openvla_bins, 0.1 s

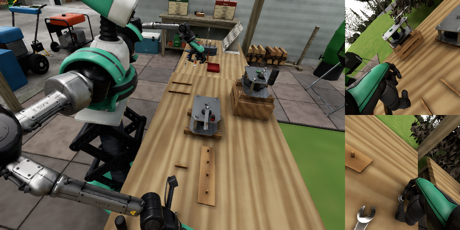R 47 383 491, -5 78 62, 95 24 -22, 15, tips 17 26 106, 17 68 107, 6 44 75, -10 40 66, -21 39 60. L 153 -331 1111, -5 78 62, -93 -26 25, 21, tips 17 -22 107, 17 -72 108, 6 -44 74, -10 -40 66, -22 -39 59. Base. Camera 1447, 5 -78 -62

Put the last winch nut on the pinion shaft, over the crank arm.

128 128 129 128 128 128 40 128 128 128 128 128 128 128 128 128 128 128 128 128 128 128 128 128 128 128 128 128 55 128 128 128 128 128 128 128 128 128 128 128 128 128 128 128 128 128 128
